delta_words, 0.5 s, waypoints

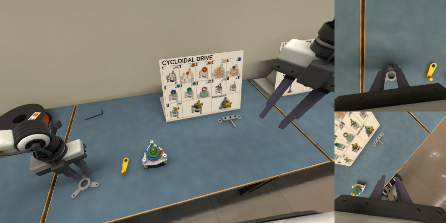R 268 271 223, 0 100 0, 70 0 -72, 35. L -323 547 181, -1 100 0, 89 1 45, 31. Base. Head -9 48. Camera 574, 0 74 67, 100 0 0

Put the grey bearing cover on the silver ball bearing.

R near 1 open 1 L down 14 tipaway 0 close 31 B500500500 E499500
